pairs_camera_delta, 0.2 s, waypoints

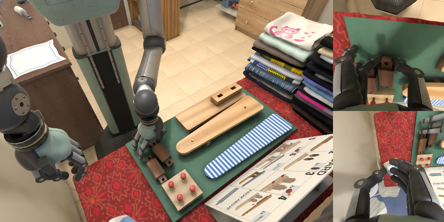R -225 140 472, 7 64 77, 83 -46 31, 6, tips 0 -13 145, 23 11 146, 0 11 146, -23 11 146. L -48 123 802, 6 64 76, 83 -46 32, 19, tips 0 16 145, 23 -74 146, 0 -21 150, -23 -74 147. Camera 730, -6 -64 -76

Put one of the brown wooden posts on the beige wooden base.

R: position x=+0 y=+0 z=+0 rotation rx=+0.0 ry=+0.0 rz=+0.0 grip=+1 thumb thumb_x=+0 thumb_y=+0 thumb_z=+0 index index_x=+0 index_y=+0 index_z=+0 middle middle_x=+0 middle_y=+0 middle_z=+0 ring ring_x=+0 ring_y=+0 ring_z=+0 | L: position x=-6 y=-7 z=+7 rotation rx=+0.1 ry=+0.0 rz=+0.1 grip=-15 thumb thumb_x=+0 thumb_y=-12 thumb_z=-5 index index_x=+0 index_y=+0 index_z=+0 middle middle_x=+0 middle_y=+20 middle_z=-6 ring ring_x=+0 ring_y=+0 ring_z=+0
